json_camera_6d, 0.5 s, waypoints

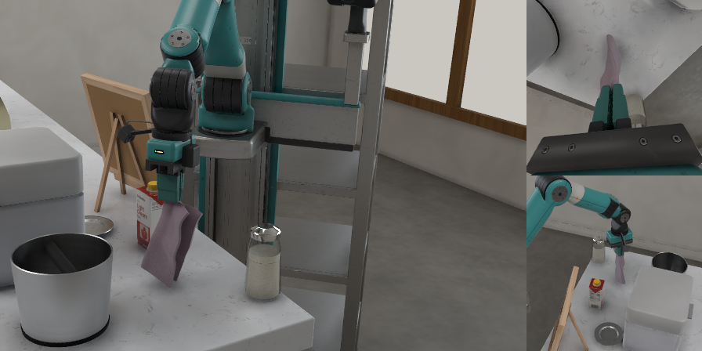R -166 32 1218, -7 96 26, 31 -23 92, 3. Camera 1524, 5 -95 -32
{"arm": {"position": [-0.166, 0.032, 1.218], "rotation": [-0.949, -0.143, 0.281, 0.308, -0.230, 0.923], "gripper": 0.003}}

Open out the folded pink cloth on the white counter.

{"arm": {"position": [-0.126, -0.006, 1.315], "rotation": [-0.979, -0.106, 0.172, 0.196, -0.292, 0.936], "gripper": 0.000}}
